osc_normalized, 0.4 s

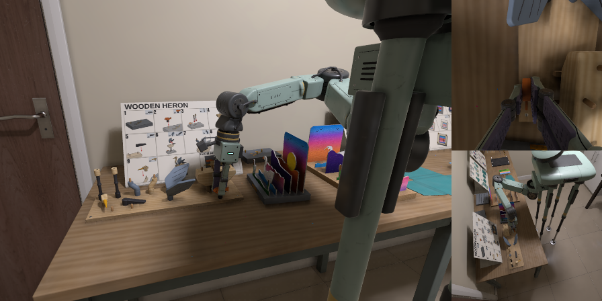R 469 284 43, -2 13 -99, 100 9 -1, 12. Base. Camera -156 398 364, 93 -19 -31, -20 -98 1

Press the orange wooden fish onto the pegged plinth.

[0.019, 0.003, 0.162, 0.000, 0.000, 0.000, 0.99, 0.000, 0.000, 0.000]
